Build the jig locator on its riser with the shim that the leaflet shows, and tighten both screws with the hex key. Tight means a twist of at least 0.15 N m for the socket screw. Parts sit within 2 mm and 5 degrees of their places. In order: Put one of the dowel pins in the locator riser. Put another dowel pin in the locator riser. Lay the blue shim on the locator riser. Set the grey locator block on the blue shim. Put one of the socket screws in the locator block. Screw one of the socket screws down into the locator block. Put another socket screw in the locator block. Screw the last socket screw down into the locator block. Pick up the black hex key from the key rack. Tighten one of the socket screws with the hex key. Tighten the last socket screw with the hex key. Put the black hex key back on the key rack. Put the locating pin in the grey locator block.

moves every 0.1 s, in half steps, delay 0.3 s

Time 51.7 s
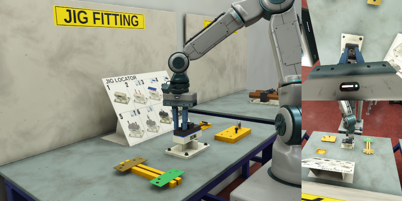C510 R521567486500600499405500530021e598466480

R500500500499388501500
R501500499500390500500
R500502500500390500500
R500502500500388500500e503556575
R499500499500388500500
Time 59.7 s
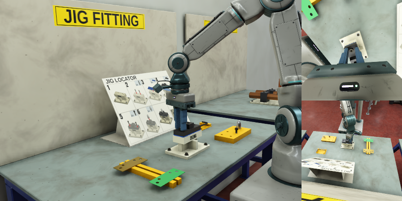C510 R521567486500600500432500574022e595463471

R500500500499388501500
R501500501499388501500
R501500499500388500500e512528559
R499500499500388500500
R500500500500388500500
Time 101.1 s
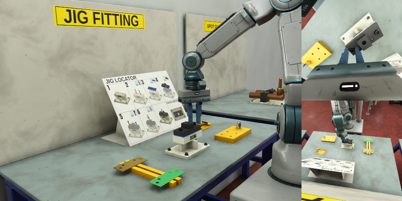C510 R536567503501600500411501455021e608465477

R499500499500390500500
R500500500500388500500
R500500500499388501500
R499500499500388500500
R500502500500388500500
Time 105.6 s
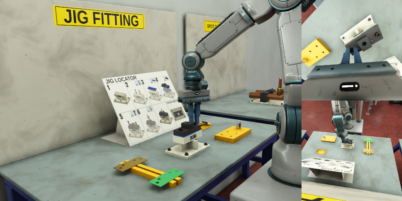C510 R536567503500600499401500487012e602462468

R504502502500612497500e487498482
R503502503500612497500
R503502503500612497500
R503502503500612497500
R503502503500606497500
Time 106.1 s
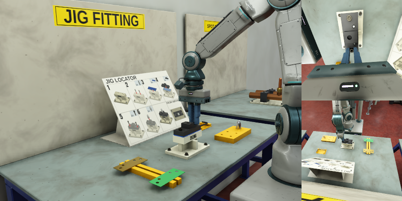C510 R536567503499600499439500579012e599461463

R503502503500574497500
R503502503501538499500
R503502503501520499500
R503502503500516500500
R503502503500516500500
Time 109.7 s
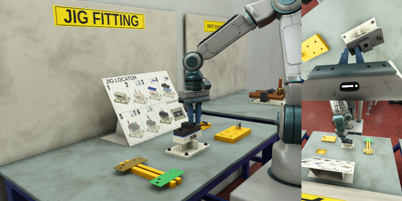C510 R536567503501600500422500437021e611467483

R500500500499388501500
R499500499500390500500
R499502499500390500500
R499502499500388500500
R500500500500388500500e513564566
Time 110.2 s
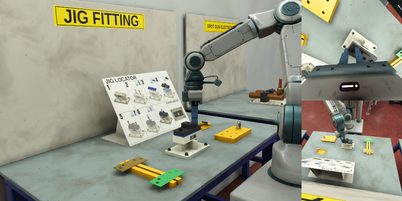C510 R536567503500600500515500401021e619479502

R500500500500388500500
R500500500500388500500
R500500500500388500500e501566552
R499500499499388501500
R500502500499388501500
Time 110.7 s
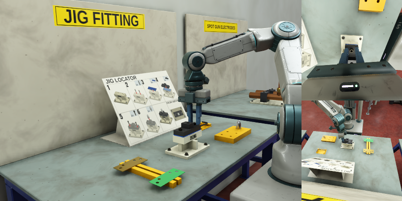C510 R536567503500600501589500454021e622492516

R500500500500390500500e491564541
R499500499500390500500
R497500500500396500500e493532519
R501500499500410500500
R501500499500444500500e500510506
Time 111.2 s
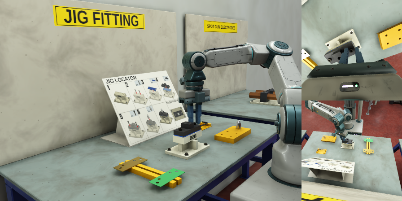C510 R536567503499600500579500561021e620513530

hold
hold
hold
R500500500500526500479
R500500500500554500500
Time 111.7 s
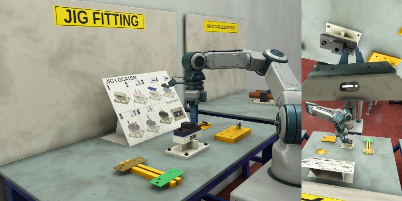C510 R536567503500600500536500593021e620516532

R500500500500582500500e510456475
R501500501501602499500
R501500501501610499500e509438459
R501500501501612499500
R501500501501612499500e503434452
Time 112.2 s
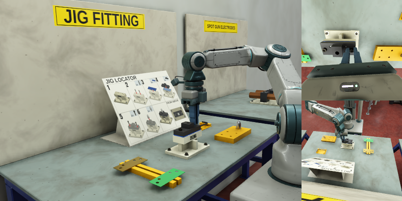C510 R536567503499600500567501575012e621510528

R501500501501612499500
R501500501501612499500
R501500501500612497500e491436439
R501500501500612497500
R504500502500612497500e483442432
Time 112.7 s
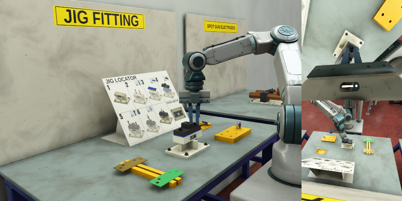C510 R536567503499600500596501471012e622489513

R504500502501612499500
R504500502500612497500
R504500502500614497500
R504500502500614497500e464456427
R504500502500612497500
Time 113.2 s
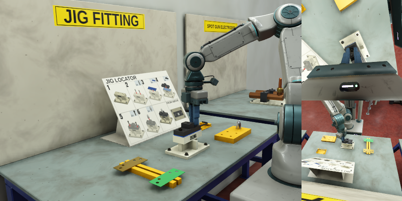C510 R536567503499600500523500403012e617473494

R504500502502612496500
R504500502502612496500
R504500502500612497500
R504500502501612499500
R504500502500612497500
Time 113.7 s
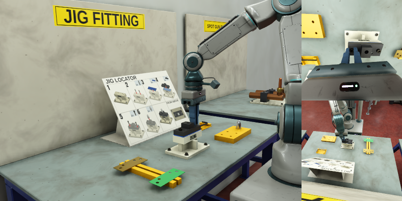C510 R536568503500600500427500432012e607464476

R504500502500612497500
R504500502500612497500
R504500502500612497500
R503500503500612497500e487498479
R503500503500610497500
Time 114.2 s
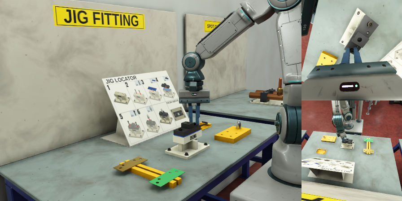C510 R536568503499600499404500529012e601462467

R503500503500610497500
R503500503500612497500
R503500503501606499500
R503500503501574499500
R503500503501540499500
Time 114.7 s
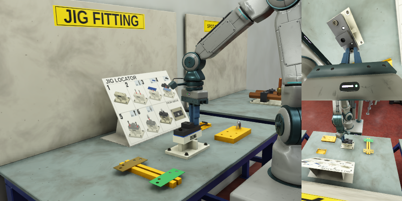C510 R536568503499600499476501597012e599461464

R503500503500524497500
R503500503500520497500
R503500503501520499500
R503500503500520500500
R503500503500518500500
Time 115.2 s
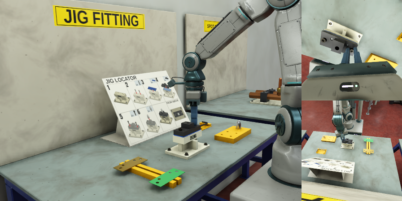C510 R536568503499600499528501596012e599461463

R503500503501518499500e491498490
R503500503501516499500e483498481
hold
hold
hold
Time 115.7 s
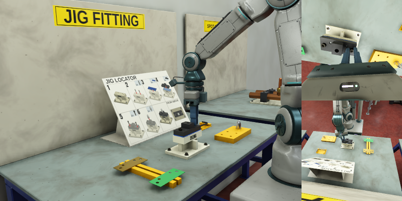C510 R536568503499600500545501589012e597461461

R501500501500500500500
hold
hold
hold
R500500500500500500500
hold
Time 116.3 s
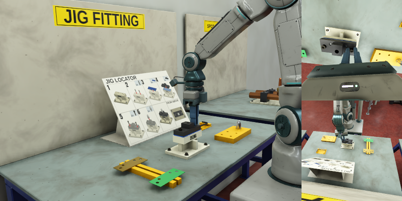C510 R536568502499600500548501588012e597461460

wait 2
R501500501500498500512
hold
R500500500500500500500
hold
R500496500
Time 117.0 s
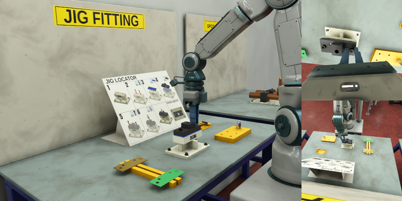C510 R536568503499600500548501588024e597461460

R501480501500498500500
R504462507500496500500
R509458525505486506500
R514468546509472510500
R523492574512456519500
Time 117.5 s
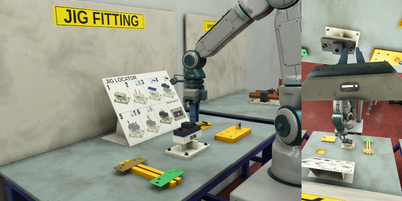C510 R536563503499600500547501588024e597460457

R527516594514444528500e520502528
R532526602514438533500e538508563
R536530615512426540500e564518604
R541530624507420544500
R539530616503426543500
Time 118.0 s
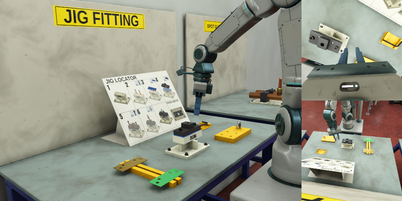C510 R541562520481598505512497599024e601460459

R533526597496432538500
R533524591494434535500
R537526596488434535500
R539528594484434533500e542648640
R536536583483442526500
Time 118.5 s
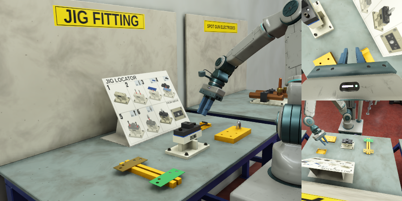C510 R551569547451586484454490588024e624473491

R529542565483452520500
R518540538489470512500
R508536517496486504500
R501518501
R497508500500498500500
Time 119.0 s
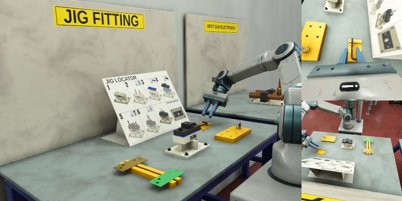C510 R561579570449567446419483556024e633514528

hold
hold
R500498500
hold
hold
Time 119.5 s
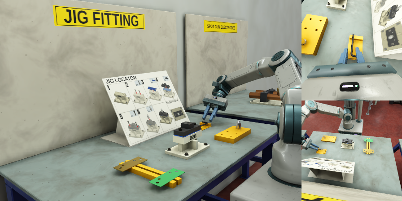C510 R561581570450567444417483553024e632517529

R500498500
hold
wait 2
R499506499495510491500
R496512496488518484500
R492516494484520482500e496502501
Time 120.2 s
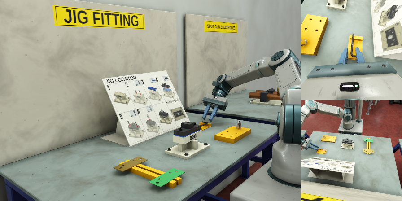C510 R561581570450567444417483554024e632517529

R489520491487518485500e504512504
R488522487492512491500e508512503
R489520485
R493510493
hold
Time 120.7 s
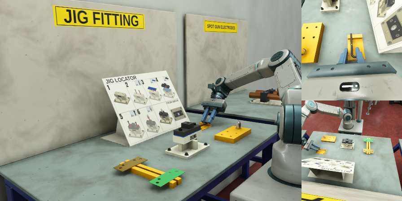C510 R559586568451567445425500567024e632518530

R500500500
hold
R500500500500500500476
hold
hold
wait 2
